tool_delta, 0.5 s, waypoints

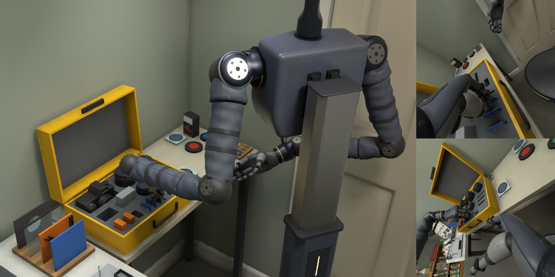R 150 1129 1603, -61 9 -78, -67 46 58, 96, tips 15 -12 123, 21 106 124, 4 106 125, -13 107 122, -28 104 102. L -143 1193 1538, -2 100 8, -57 6 -82, 0, tips 15 -40 124, 24 -53 125, 6 -54 125, -10 -43 56, -22 -42 51. Base. Camera 1290, 1 53 85, 100 -3 0

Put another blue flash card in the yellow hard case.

R500500500t500500500i500500500m500500500r500500500 L499500503500501500501i500500500r500500500l500500500 B500500500
